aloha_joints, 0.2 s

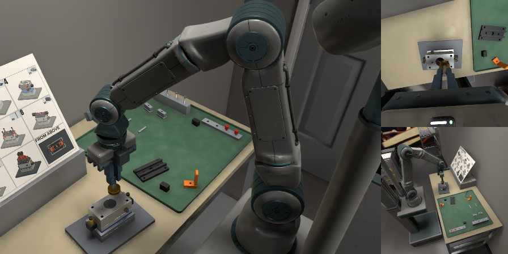R joints -26 12 -3 122 1 46 28, 423 151 180, 0 0 -100, -12 -99 0, 11. Torso joints 505. Base. Camera -101 662 922, 41 -67 -62, -81 -58 8
[-0.445, 0.207, -0.057, 2.132, 0.017, 0.802, 0.495, 0.10, 0.505, 0.000, 0.000, 0.000]

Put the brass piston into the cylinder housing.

[-0.473, 0.256, -0.049, 2.127, 0.018, 0.758, 0.564, 0.00, 0.505, 0.000, 0.000, 0.000]
